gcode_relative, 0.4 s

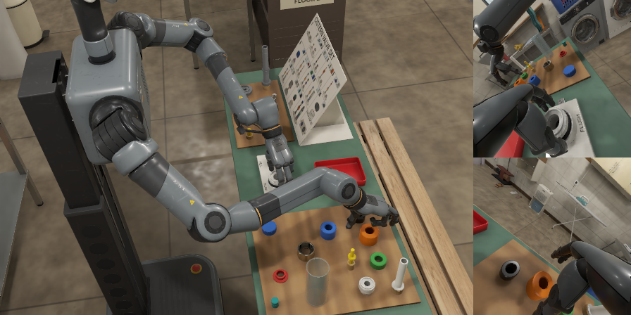R 696 -267 78, 0 0 -100, 100 -1 0, 96, tips 17 -13 122, 29 106 124, 6 107 124, -13 40 67. L 479 -10 50, 0 0 -100, -30 95 0, 67, tips 17 -5 124, 27 -88 125, 6 -88 125, -13 -40 66. Base. Camera 283 -1166 1310, 4 71 -70, 99 -14 -8

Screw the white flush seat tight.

T1 G91 G1 X-0.5 Y-1.3 Z0.1
T2 G91 G1 X-0.1 Y-1.1 Z0.8 A0.1 B0.1 C41.7 S67.4
